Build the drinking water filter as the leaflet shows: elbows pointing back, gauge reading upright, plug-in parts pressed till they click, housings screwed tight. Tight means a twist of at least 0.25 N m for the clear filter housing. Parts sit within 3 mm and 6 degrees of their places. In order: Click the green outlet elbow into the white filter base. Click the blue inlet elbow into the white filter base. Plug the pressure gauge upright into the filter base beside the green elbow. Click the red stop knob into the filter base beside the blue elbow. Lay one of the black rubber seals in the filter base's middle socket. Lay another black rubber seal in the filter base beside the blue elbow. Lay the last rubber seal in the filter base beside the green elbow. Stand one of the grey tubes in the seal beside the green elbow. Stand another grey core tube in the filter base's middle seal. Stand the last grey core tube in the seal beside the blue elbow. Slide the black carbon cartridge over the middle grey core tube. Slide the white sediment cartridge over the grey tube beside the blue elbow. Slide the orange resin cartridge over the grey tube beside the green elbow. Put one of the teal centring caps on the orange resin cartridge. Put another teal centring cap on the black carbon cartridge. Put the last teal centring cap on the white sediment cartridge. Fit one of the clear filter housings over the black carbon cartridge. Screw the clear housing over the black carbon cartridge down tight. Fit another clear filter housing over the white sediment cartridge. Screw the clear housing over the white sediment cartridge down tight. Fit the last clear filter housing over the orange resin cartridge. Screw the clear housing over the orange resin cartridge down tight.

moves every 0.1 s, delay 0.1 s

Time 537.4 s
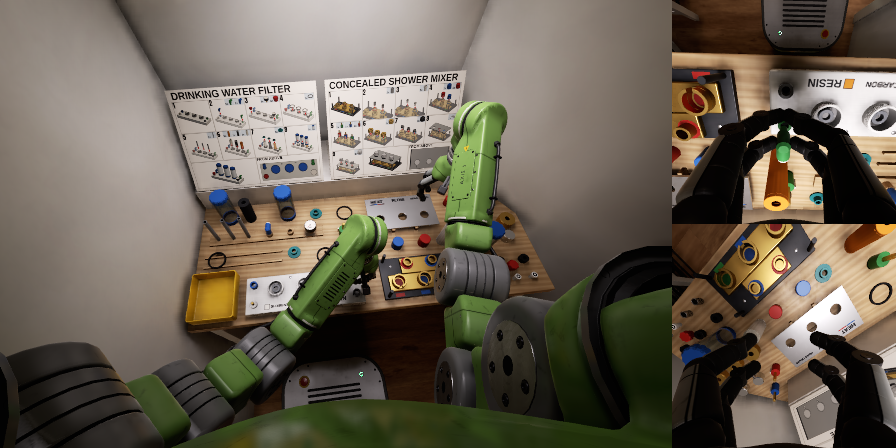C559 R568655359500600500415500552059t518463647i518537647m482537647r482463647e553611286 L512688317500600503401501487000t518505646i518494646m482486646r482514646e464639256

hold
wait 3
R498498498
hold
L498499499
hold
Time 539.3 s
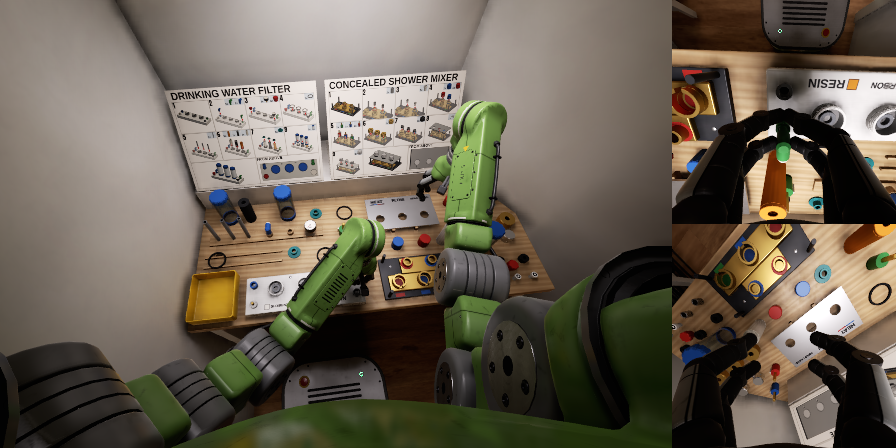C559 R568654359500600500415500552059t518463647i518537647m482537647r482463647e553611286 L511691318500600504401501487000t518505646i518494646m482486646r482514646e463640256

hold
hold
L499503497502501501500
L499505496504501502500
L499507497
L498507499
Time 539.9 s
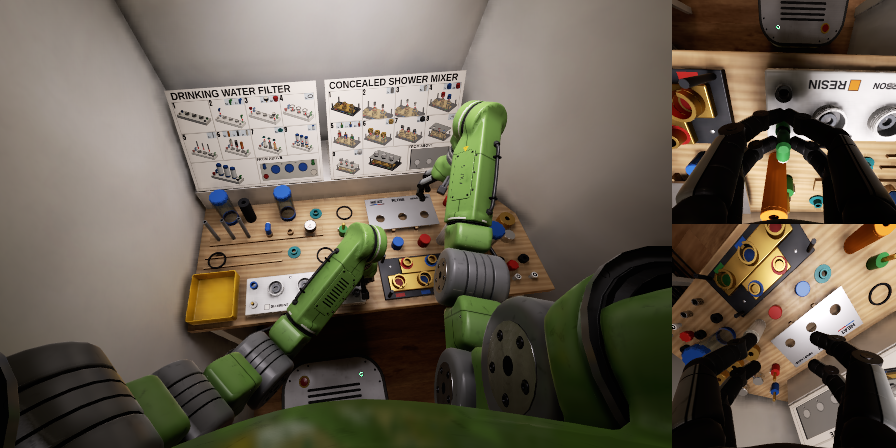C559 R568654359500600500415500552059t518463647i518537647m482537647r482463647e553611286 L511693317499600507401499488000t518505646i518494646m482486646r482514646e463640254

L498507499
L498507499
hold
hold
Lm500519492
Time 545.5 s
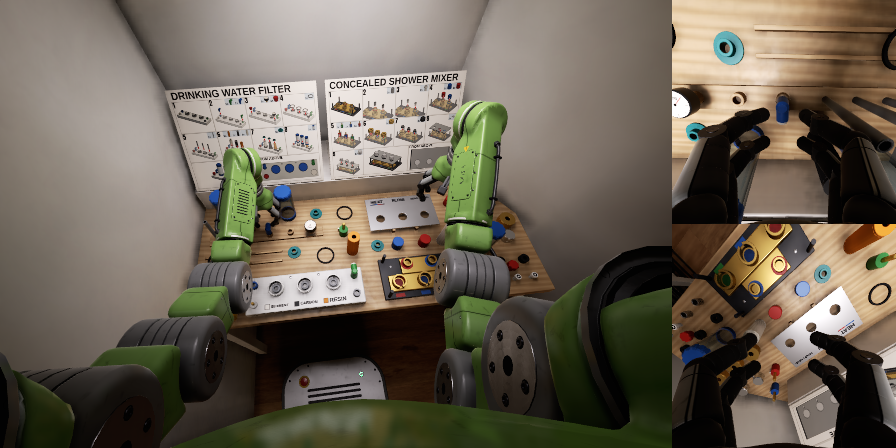C559 R568654359500600500415500552059t518463647i518537647m482537647r482463647e553611285 L440691364500600500401501488032t518524647i518476647m482476647r482524646e445627287

hold
hold
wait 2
L501507499500499500500
L502514499
L501517499
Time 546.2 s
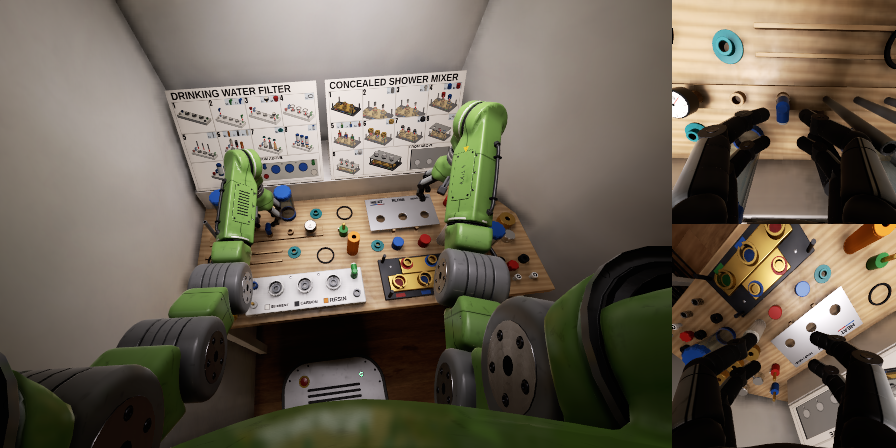C559 R568654359500600500415500552059t518463647i518537647m482537647r482463647e553611286 L440693364500600500401500487032t518524647i518476647m482476647r482524646e445627287

L500515499
L499509499
hold
hold
hold
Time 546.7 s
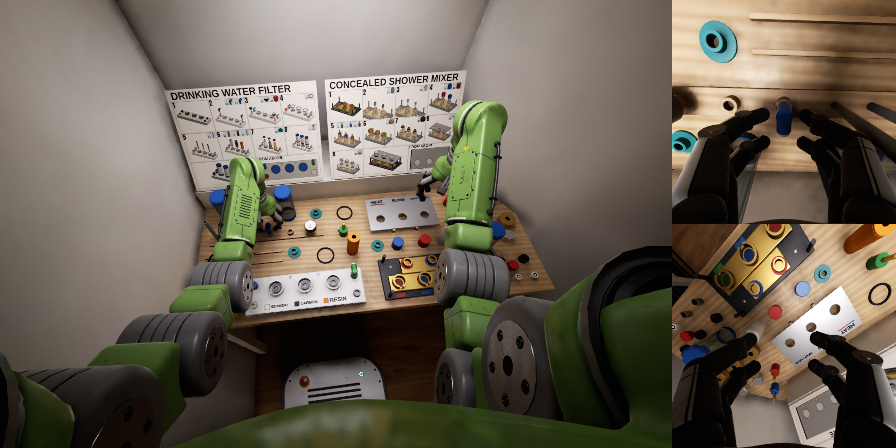C559 R568654359500600500415500552059t518463647i518537647m482537647r482463647e553611285 L440698364500600500401500487032t518524647i518476647m482476647r482524646e445627287

hold
Lt500495500i500505500m500505500r500495500
hold
Lt500495500i500505500m500505500r500495500
Lt500495500i500505500m500505500r500495500
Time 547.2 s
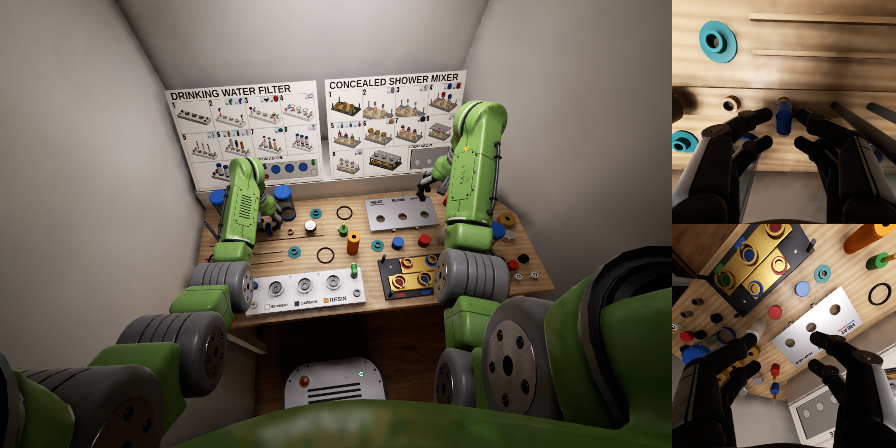C559 R568654359500600500415500552059t518463647i518537647m482537647r482463647e553611285 L440698364500600500401500487022t518519647i518480647m482480647r482519646e445627287

Lt500495500i500505500m500505500r500495500
Lt500495500i500505500m500505500r500495500
Lt500497500i500502500m500505500r500495500
Lt500500499i500500499m500505500r500495500
Li500500499m500505500r500495500
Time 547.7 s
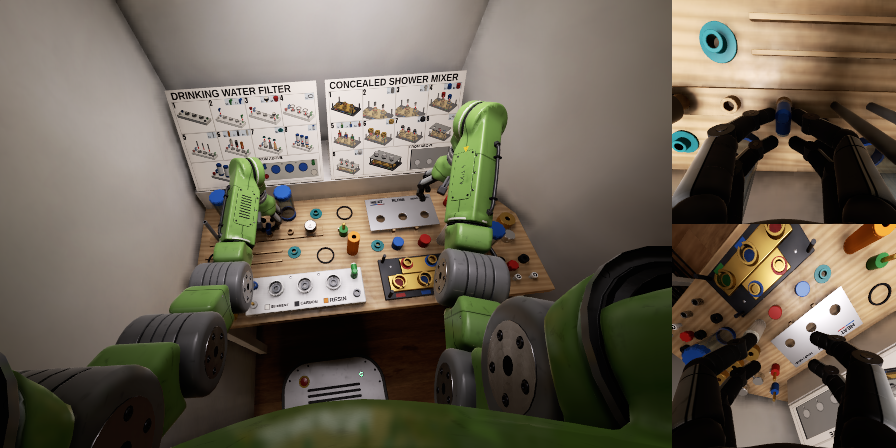C559 R568654359500600500415500552059t518463647i518537647m482537647r482463647e553611286 L440698364500600501401500487016t518515647i518483647m482487647r482512647e445627287

Lm500505500r500495500
Lm500505500r500495500
Lt500501500m500505500r500495500
Lt500498499i500504499m500504498r500496498
L500495499t500491497i500513496m500511494r500489494
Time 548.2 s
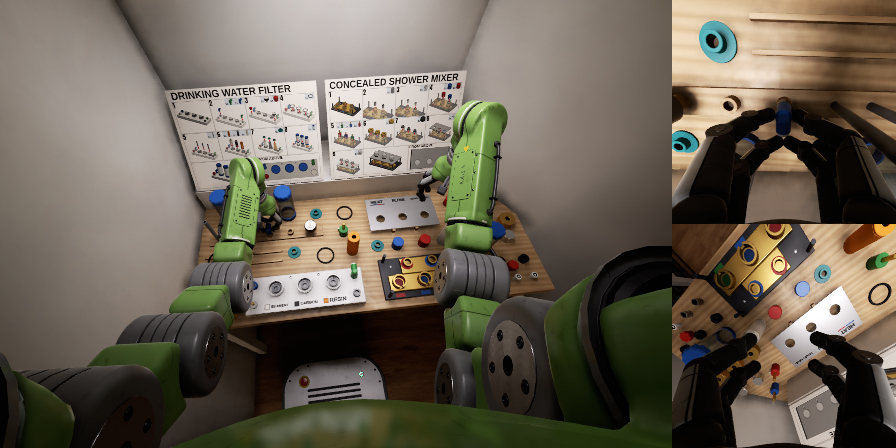C559 R568654359500600500415500552059t518463647i518537647m482537647r482463647e553611286 L440698364500600501401500487016t518516646i518483646m482493647r482507647e445627287

L500488499t500486495i500519492m500518490r500483490
L500479499i500519492r500482491
L500470499m500518491r500483491
L500462498t500488495i500519492
L500455498
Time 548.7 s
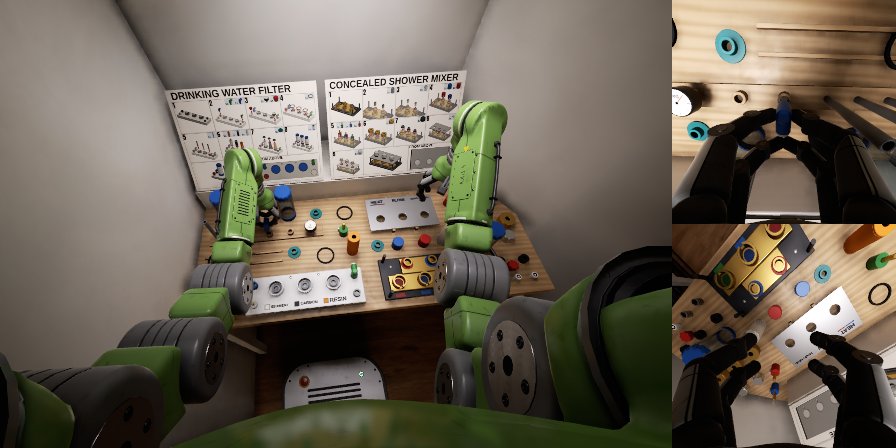C559 R568654359500600500415500552059t518463647i518537647m482537647r482463647e553611285 L441686364500600501401501487012t518514646i518485646m482495646r482505645e445627286

L499457491
L498466480
L496480466500500500500
L495493454
L494504446500500500500
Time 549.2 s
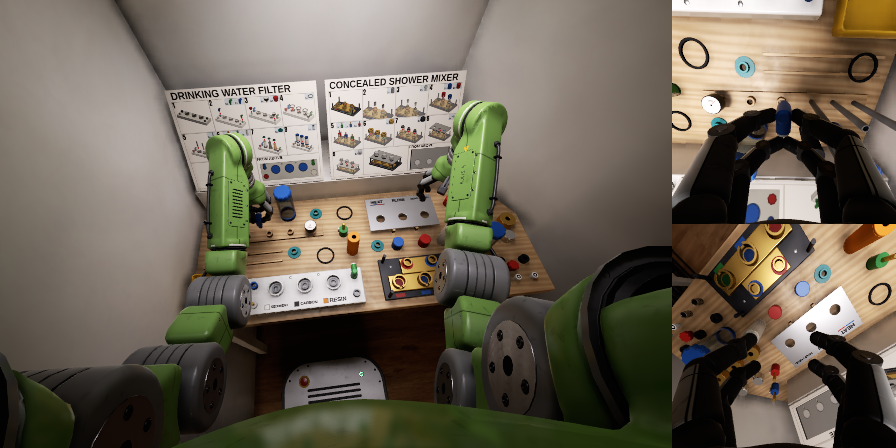C559 R568654359500600500415500552059t518463647i518537647m482537647r482463647e553611285 L439672351500600503401501487012t518514646i518485646m482495646r482505645e445630275

L493510446501500500500
L493513447
L493516447500500500500
L494520451500500501500
L495524459
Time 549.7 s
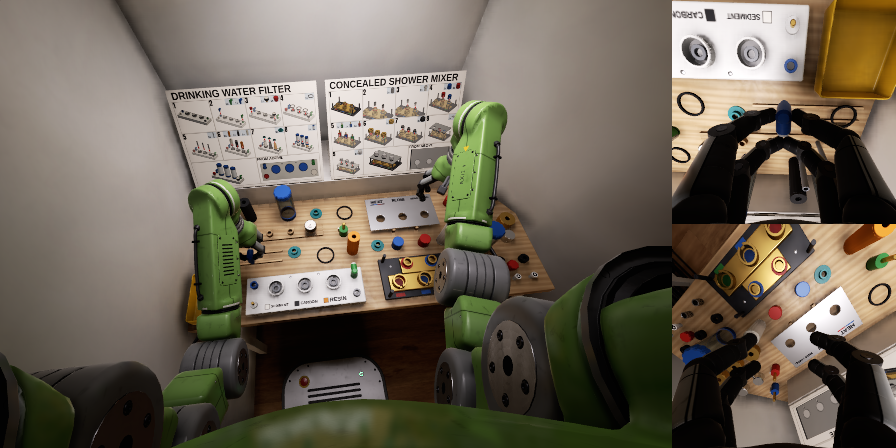C559 R568654359500600500415500552059t518463647i518537647m482537647r482463647e553611286 L436679325500600505401501487012t518514646i518485646m482495646r482505645e446639248

L497524472500500500500
L498521485
L499514495
hold
hold
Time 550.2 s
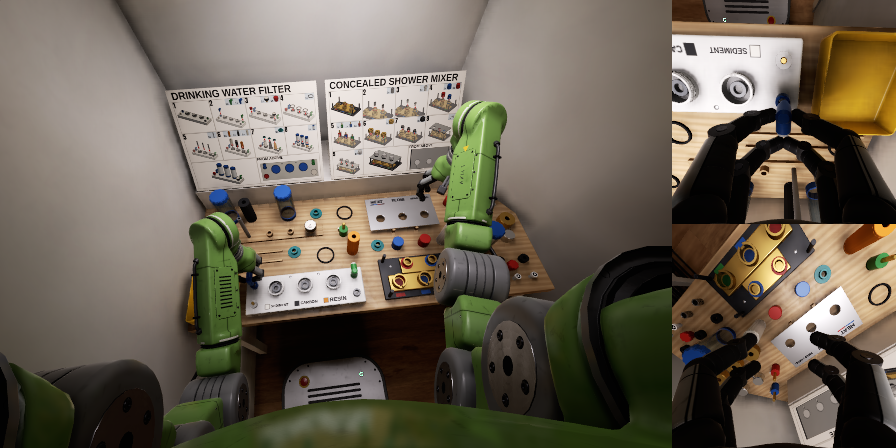C559 R568654359500600500415500552059t518463647i518537647m482537647r482463647e553611286 L435688318500600505401501487012t518514646i518485646m482495646r482505645e447641240

hold
hold
hold
hold
L501502500500499500500
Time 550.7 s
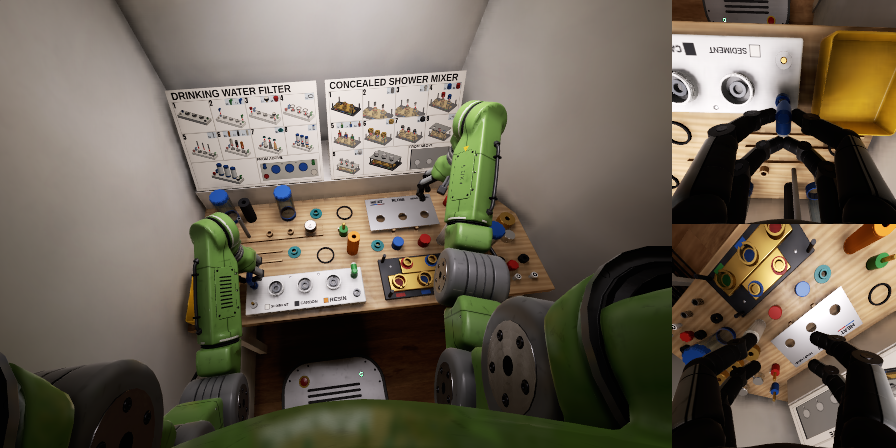C559 R568654359500600500415500552059t518463647i518537647m482537647r482463647e553611286 L435688318500600505401501487012t518514646i518485646m482495646r482505645e447641240

L502504500
L501505500500499500500
L501506499
L500505499
L500504499
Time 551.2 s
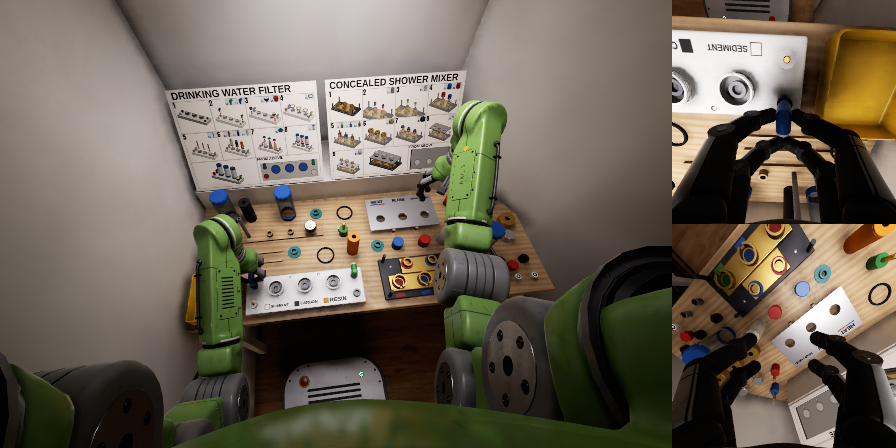C559 R568654359500600500415500552059t518463647i518537647m482537647r482463647e553611286 L436690318500600505401501486012t518514646i518485646m482495646r482505645e447642239

L500502499
hold
hold
hold
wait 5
L501503499
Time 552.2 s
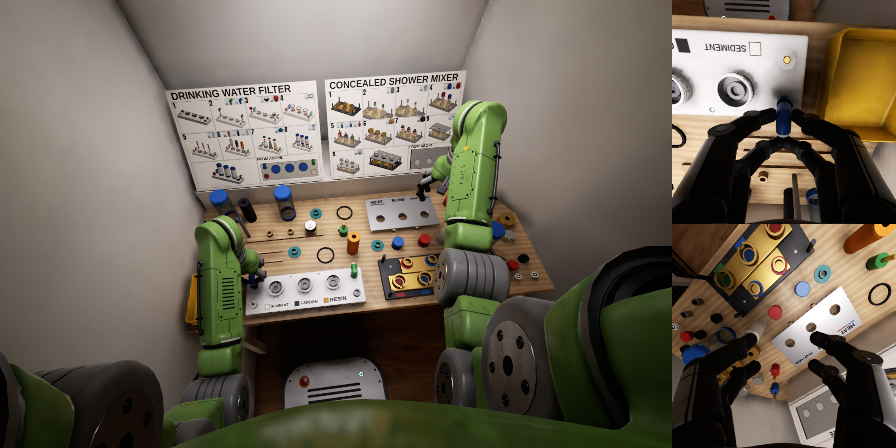C559 R568654359500600500415500552059t518463647i518537647m482537647r482463647e553611286 L436691318500600505401501486012t518514646i518485646m482495646r482505645e447642239

L501507499
L500510499
L500509498
L501506498
hold
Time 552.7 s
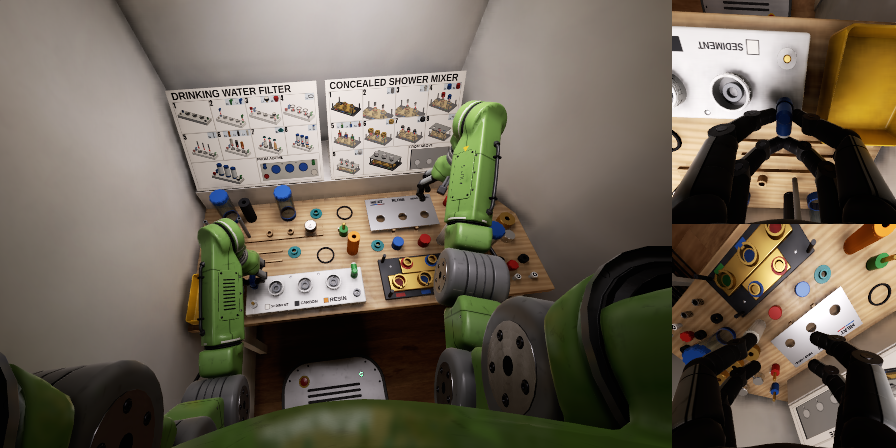C559 R568654360500600500415500552059t518463647i518537647m482537647r482463647e553611287 L436694318500600505401500486012t518514646i518486645m482495646r482505645e447642240

L501505498i500517493
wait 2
L501503498t500488495i500514495m500515492r500485492
L500501498t500491497i500509497m500511495r500489495
L500499498t500493498i500506499m500508497r500492497
L501498498t500495498i500505499m500506497r500494497
L501497498t500495498i500503499m500505498r500496498
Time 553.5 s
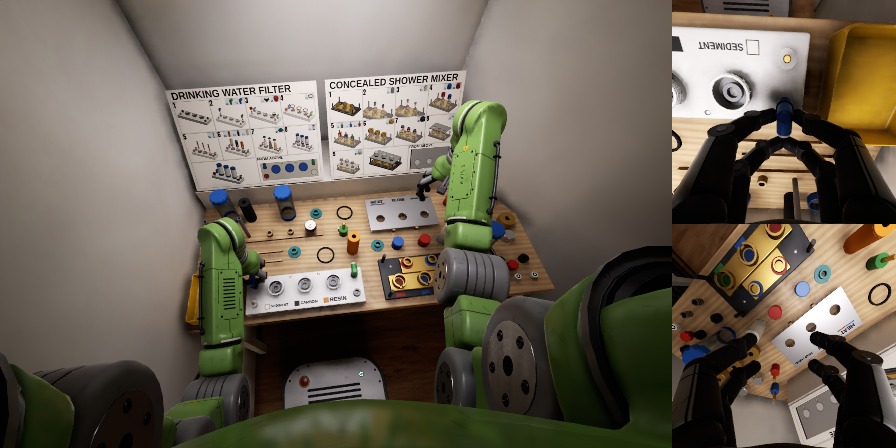C559 R568654359500600500415500552059t518463647i518537647m482537647r482463647e553611286 L436693318500600505401500486013t518515646i518485646m482494646r482506646e447642239

L500496498t500496498i500502499m500504498r500497498
Lt500496499i500501500m500503499r500497499
Lm500502499r500497499
L501498499r500498499
Lt500497499r500498499
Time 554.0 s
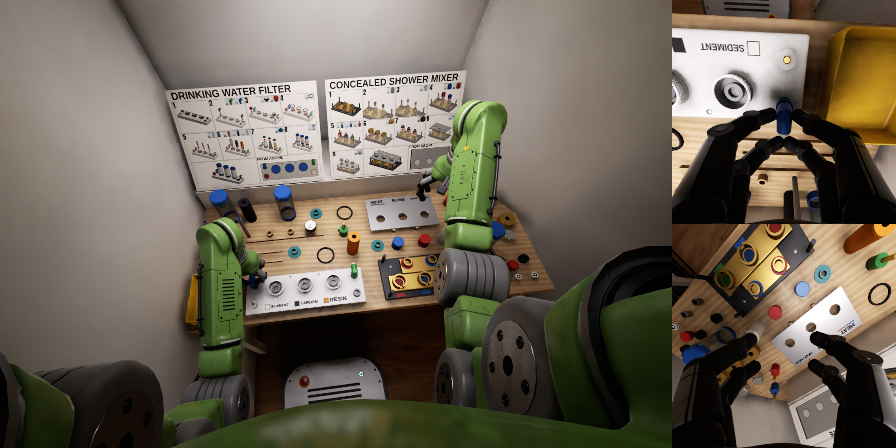C559 R568654359500600500415500552059t518463647i518537647m482537647r482463647e553611286 L436693318500600505401501486015t518516647i518485646m482493646r482507646e447642239

Lm500502499
Li500501500
Lt500495498i500503499m500504499r500496499
Lt500489496i500511496m500512495r500488495
L500498499t500483492i500520491m500520489r500480489
L500495499t501480490i500523488m500524486r500476486
L500491499
L500487499i499524489
L500490498t500484493i499521491m500520489r500480489
L500494499t500490496i499513495m500513494r500487494
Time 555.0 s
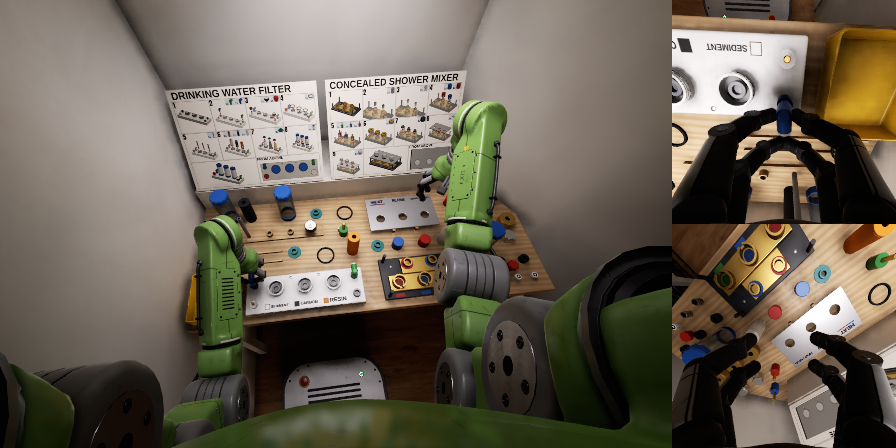C559 R568654359500600500415500552059t518463647i518537647m482537647r482463647e553611286 L436689318500600506401501486012t519513646i518485646m482495645r482505645e447642239

Lt499492497i500511496m500510495r500490495
hold
Lr500489495
Lm500511495
hold
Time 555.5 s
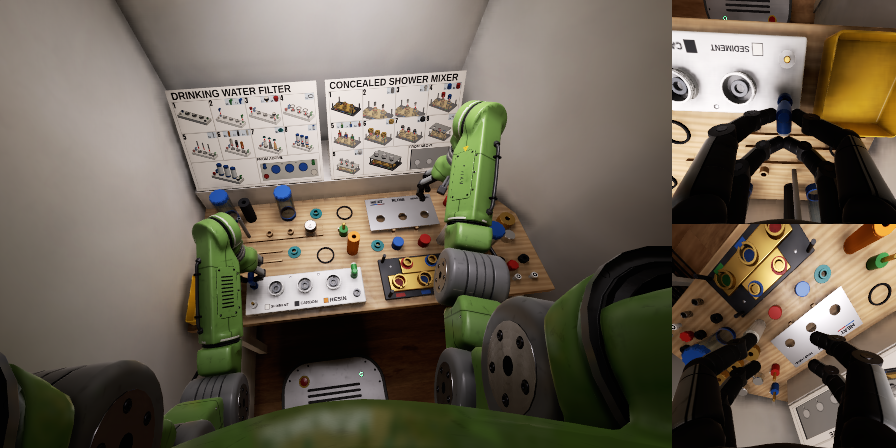C559 R568654359500600500415500552059t518463647i518537647m482537647r482463647e553611286 L436688318500600505401501486013t518514646i518485646m482494646r482506646e447642240

hold
L500501500500501500500
L500503501500502500500
L500505501
L500506500
L500506498t501490497i499512496m500512495r500488495
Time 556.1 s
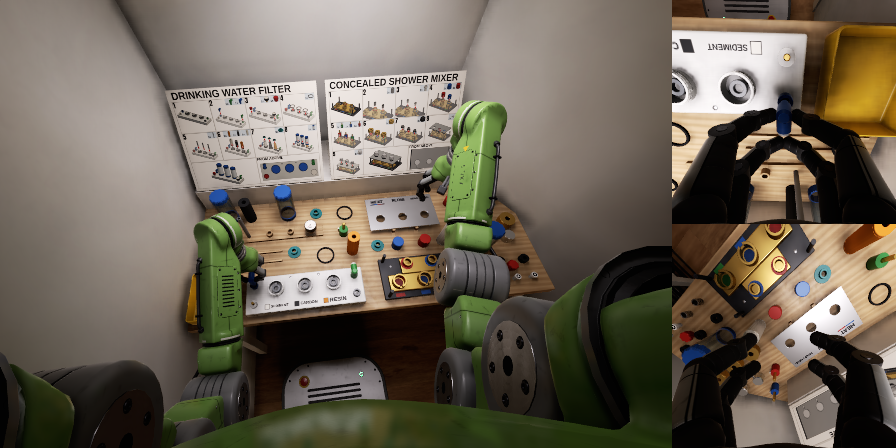C559 R568654359500600500415500552059t518463647i518537647m482537647r482463647e553611286 L436690319500600505401501488012t518514646i518485646m482494646r482506646e447642240

L500507497t501489496i499515495m500515493r500485493
L500507498t500487494i499517493m500517491r500483491
L500507498t500485493i499519492m500520489r500481489
Lt500484493i499522491m500522488r500478488
Lt500482492i499524489m500524486r500476486
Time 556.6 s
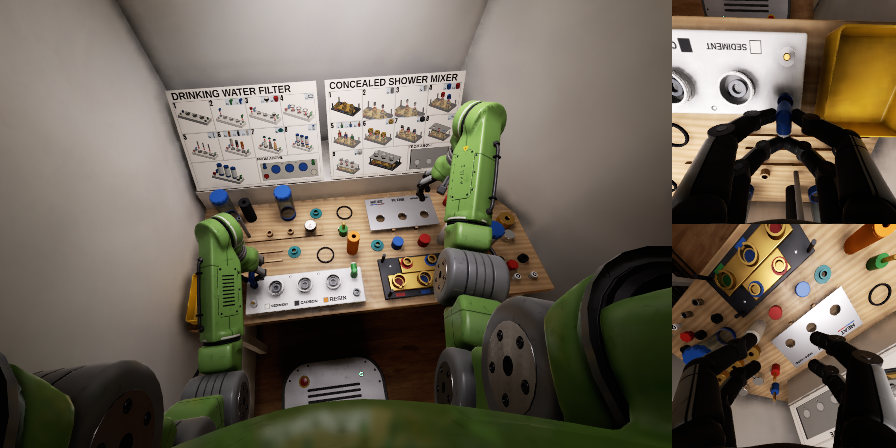C559 R568654360500600500415500552059t518463647i518537647m482537647r482463647e553611287 L436690319500600505401501488011t519513645i518486645m482495646r482505645e447642241

Li499524490
Li499524490
Li499524490
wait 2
L500503497
L500500497
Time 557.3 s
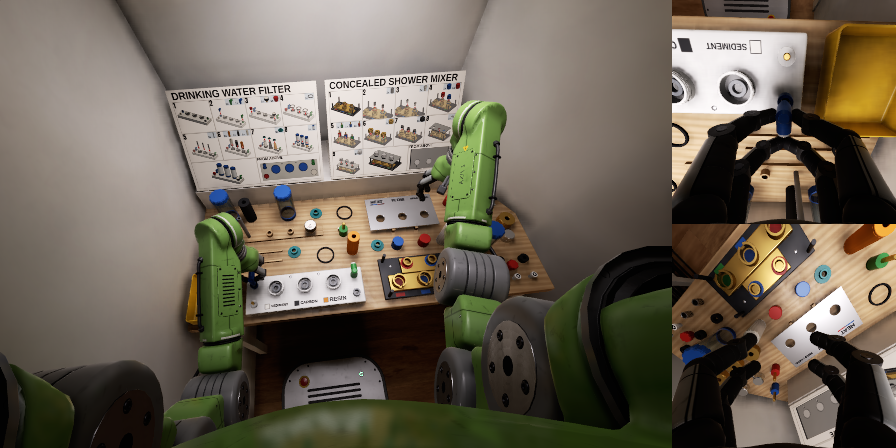C559 R568654360500600500415500552059t518463647i518537647m482537647r482463647e553611287 L436690319500600505401501488011t518513645i518486645m482495646r482505645e447642241

L499500497
hold
L499502497
L499504497
L499505498
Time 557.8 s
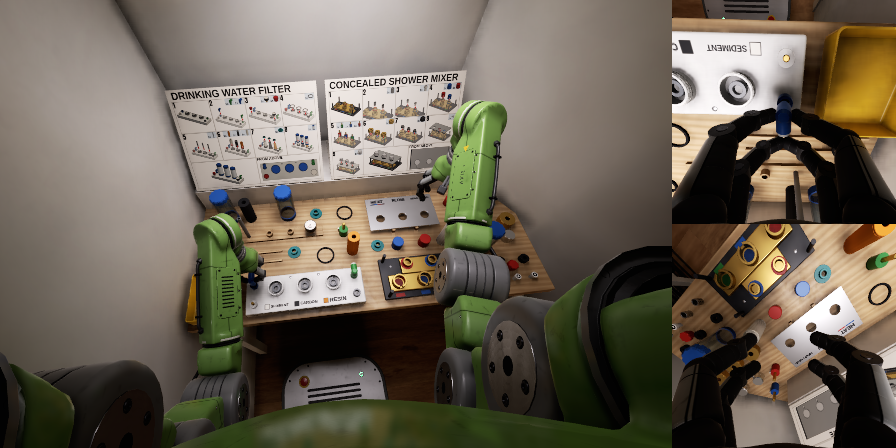C559 R568654359500600500415500552059t518463647i518537647m482537647r482463647e553611286 L436690318500600505401501488011t518513645i518485646m482495646r482505645e447642240

L499507498
hold
hold
hold
hold
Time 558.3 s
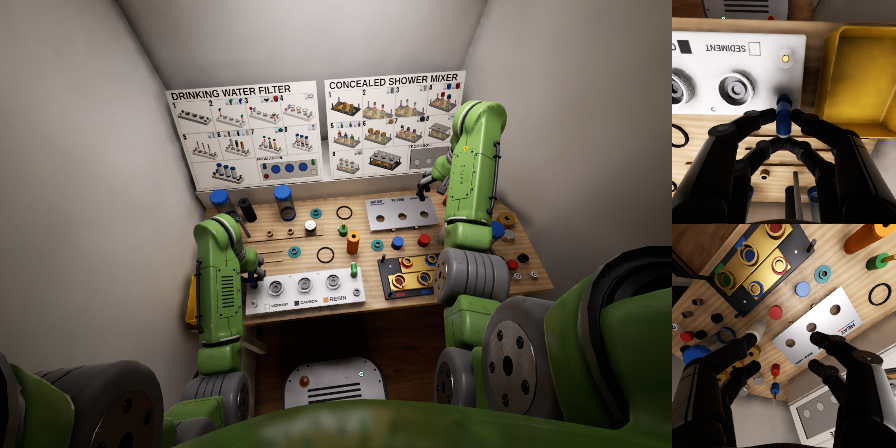C559 R568654360500600500415500552059t518463647i518537647m482537647r482463647e553611287 L436690319500600505401501488011t518513646i518486645m482495646r482505645e447642241

hold
L500503498
L500500498
L500500498
L499500498501501500500
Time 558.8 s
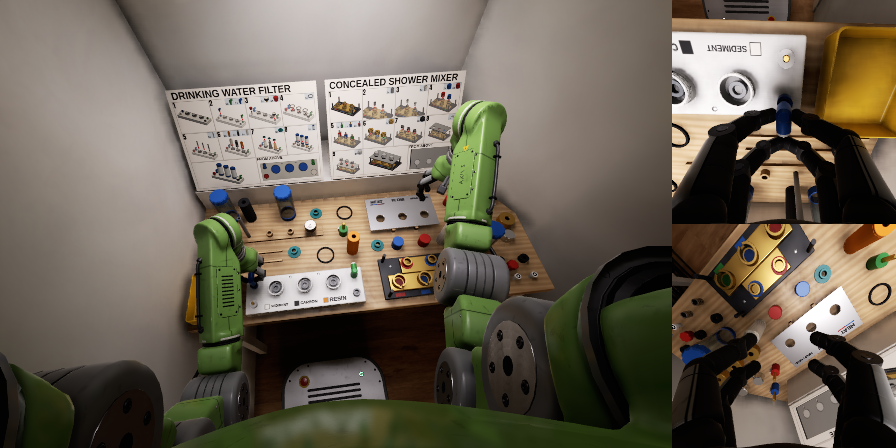C559 R568654359500600500415500552059t518463647i518537647m482537647r482463647e553611286 L436690318500600505401501488011t518513646i518486646m482495646r482505645e447642240

L499501498
L499503498
L499505498
L499507498
hold
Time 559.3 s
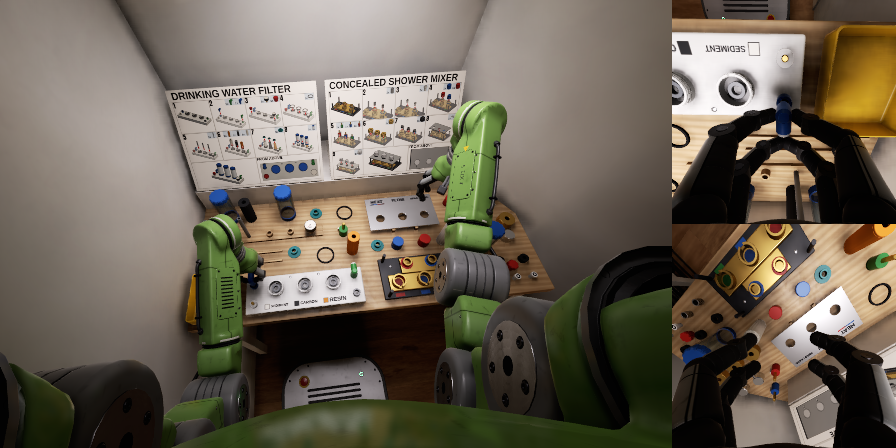C559 R568654360500600500415500552059t518463647i518537647m482537647r482463647e553611287 L436690319500600506401501489011t518513646i518486646m482495646r482505645e447642240

hold
hold
hold
hold
L500503498
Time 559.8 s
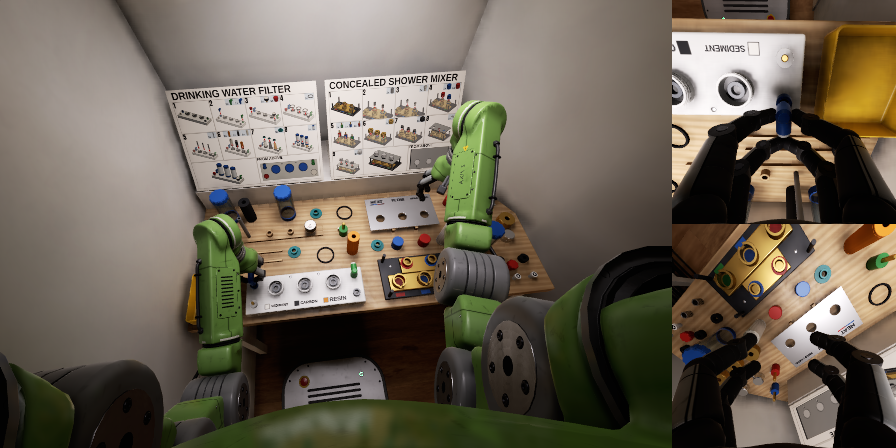C559 R568654360500600500415500552059t518463647i518537647m482537647r482463647e553611287 L436690319500600506401501489011t518513646i518486646m482495646r482505645e447642241

L500500498
L499500497
hold
L499502497
L499503498
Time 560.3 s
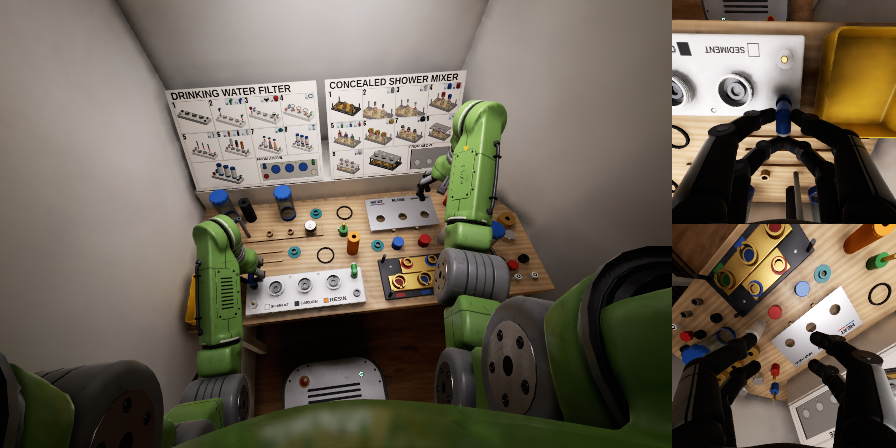C559 R568654359500600500415500552059t518463647i518537647m482537647r482463647e553611286 L436690318500600505401501489011t518513646i518485646m482495646r482505645e447642239

L499504498t500485494i499521491m500520489r500480490
L500504499i499521491
L500503499i499521491r500480489
Lt500485493i499521491
hold
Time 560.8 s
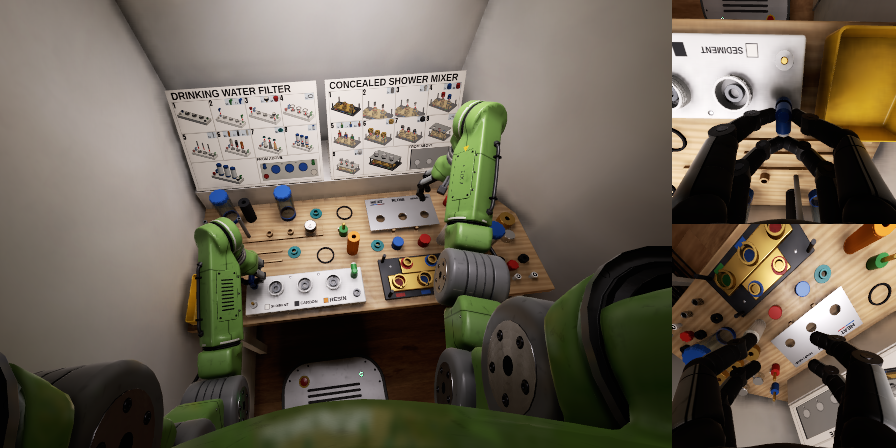C559 R568654359500600500415500552059t518463647i518537647m482537647r482463647e553611286 L436692318500600506401501489012t518513646i518485646m482495646r482505646e447642239

hold
Lt500488494i499518493m500517491r500484491
Lt500492496i499511496m500510495r500490495
Li499511496
Lt500492497i499511496
